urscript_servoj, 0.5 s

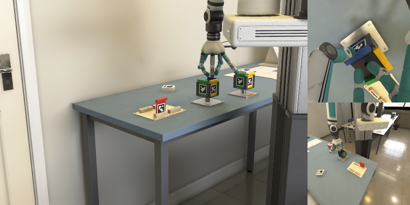R joints 71 37 129 -1 14 -118, 184 -361 954, 0 -1 -100, 66 75 -1, 30, tips 0 -23 147, 109 -35 133, 13 18 147, -13 18 147, -107 -35 134. Torso joints 862. Base. Camera 277 1360 1292, 10 -96 -27, -100 -10 -2
servoj([1.2354, 0.6401, 2.2532, -0.0209, 0.2402, -2.0587])
rq_move(207)
set_thumb([0.000, -0.023, 0.147])
set_index([0.109, -0.035, 0.133])
set_middle([0.013, 0.018, 0.147])
set_ring([-0.013, 0.018, 0.147])
set_little([-0.107, -0.035, 0.134])
set_torso([0.862])
set_base([0.000, 0.000, 0.0000])

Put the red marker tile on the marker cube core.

servoj([0.9904, 0.5642, 2.3689, -0.0171, 0.2021, -1.3466])
rq_move(208)
set_index([0.113, -0.037, 0.129])
set_little([-0.114, -0.037, 0.129])
set_base([0.000, 0.000, 0.0002])
